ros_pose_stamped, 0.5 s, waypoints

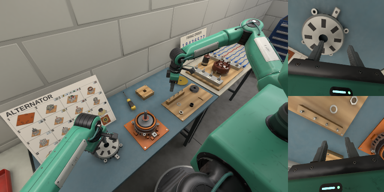R 524 -143 146, -1 0 -100, -68 73 1, 46. L 451 376 71, 0 1 -100, -56 83 0, 62. Base. Camera 112 369 700, 57 -41 -71, -58 -82 1
right_pose: {position: {x: 0.5238, y: -0.1435, z: 0.1456}, orientation: {x: 0.366, y: -0.930, z: -0.002, w: 0.003}}
right_gripper: {position: 0.0456}
left_pose: {position: {x: 0.4514, y: 0.3765, z: 0.0712}, orientation: {x: -0.295, y: 0.955, z: 0.002, w: 0.001}}
left_gripper: {position: 0.0620}
base: {forward: 0.0000, left: 0.0000, turn_left: 0.000}

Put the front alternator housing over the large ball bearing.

right_pose: {position: {x: 0.5237, y: -0.1435, z: 0.1457}, orientation: {x: 0.367, y: -0.930, z: -0.002, w: 0.003}}
left_pose: {position: {x: 0.4520, y: 0.3747, z: 0.0204}, orientation: {x: -0.300, y: 0.954, z: 0.003, w: -0.004}}
base: {forward: 0.0000, left: -0.0001, turn_left: 0.000}
